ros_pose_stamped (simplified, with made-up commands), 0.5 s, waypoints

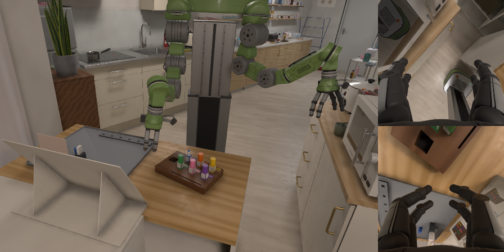R 570 -260 129, 3 -14 -99, 99 13 1, 34, tips 18 -25 146, 18 25 147, -18 25 147, -18 -25 147. L 390 509 253, 15 14 -98, 46 -89 -6, 126, tips 18 74 147, 18 -74 147, -18 -74 147, -18 74 147. Base. Camera 1491 -75 672, -90 -3 -43, -5 100 4
right_pose: {position: {x: 0.5700, y: -0.2596, z: 0.1291}, orientation: {x: 0.660, y: 0.748, z: -0.044, w: 0.056}}
right_gripper: {position: 0.0336}
right_thumb: {thumb_x: 0.0184, thumb_y: -0.0246, thumb_z: 0.1463}
right_index: {index_x: 0.0184, index_y: 0.0250, index_z: 0.1466}
right_middle: {middle_x: -0.0184, middle_y: 0.0250, middle_z: 0.1468}
right_ring: {ring_x: -0.0184, ring_y: -0.0253, ring_z: 0.1470}
left_pose: {position: {x: 0.3905, y: 0.5092, z: 0.2534}, orientation: {x: -0.967, y: -0.232, z: -0.089, w: 0.054}}
left_gripper: {position: 0.1261}
left_thumb: {thumb_x: 0.0184, thumb_y: 0.0740, thumb_z: 0.1466}
left_index: {index_x: 0.0184, index_y: -0.0741, index_z: 0.1465}
left_middle: {middle_x: -0.0184, middle_y: -0.0741, middle_z: 0.1465}
left_ring: {ring_x: -0.0184, ring_y: 0.0741, ring_z: 0.1465}
base: {forward: 0.0000, left: 0.0000, turn_left: 0.000}

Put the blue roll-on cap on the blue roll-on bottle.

right_pose: {position: {x: 0.5300, y: -0.4362, z: 0.1271}, orientation: {x: 0.517, y: 0.853, z: -0.036, w: 0.063}}
right_gripper: {position: 0.0343}
right_thumb: {thumb_x: 0.0183, thumb_y: -0.0252, thumb_z: 0.1463}
right_index: {index_x: 0.0184, index_y: 0.0249, index_z: 0.1467}
right_middle: {middle_x: -0.0184, middle_y: 0.0247, middle_z: 0.1470}
right_ring: {ring_x: -0.0184, ring_y: -0.0251, ring_z: 0.1470}
left_pose: {position: {x: 0.3906, y: 0.5094, z: 0.2533}, orientation: {x: -0.967, y: -0.232, z: -0.089, w: 0.054}}
